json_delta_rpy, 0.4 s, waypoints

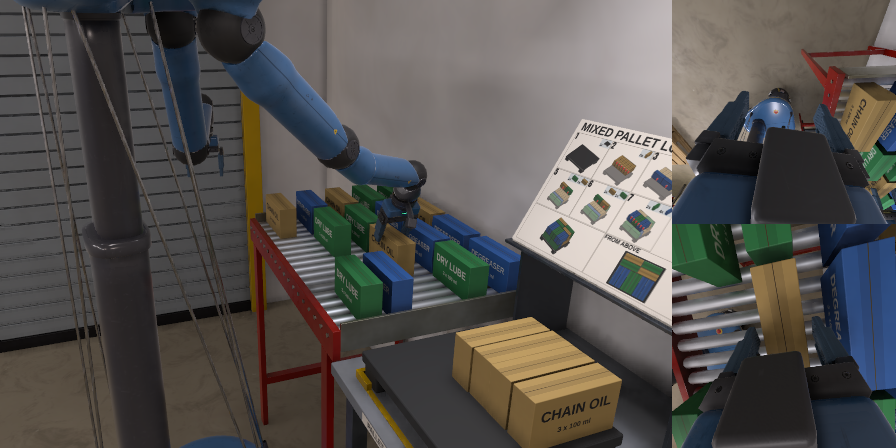R 621 82 98, 5 45 -89, 99 -10 0, 76. L 252 658 184, 0 0 -100, 94 -34 0, 94. Base. Camera -244 -1205 687, 44 83 -34, 88 -47 1

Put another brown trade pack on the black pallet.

{"right": {"position": {"x": 0.5, "y": 0.0, "z": -2.5}, "rotation": {"roll": -0.1, "pitch": -0.1, "yaw": -0.1}, "grip": 0.38}, "left": {"position": {"x": -0.1, "y": 0.0, "z": 0.0}}, "base": {"forward": 0.0, "left": 0.2, "turn_left": 0.0}}
